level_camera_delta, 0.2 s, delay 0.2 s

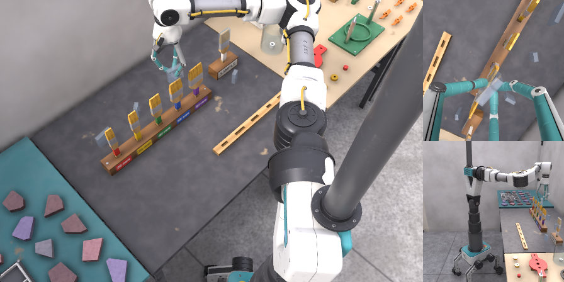R -122 939 863, 2 100 -1, -70 2 72, 12, tips 0 -18 199, 5 7 200, -9 6 198. Base. Camera 1188, 0 84 54, 100 0 0

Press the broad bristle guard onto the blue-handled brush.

R502503498499499500488t500507498i494492497m502499499 B500500500
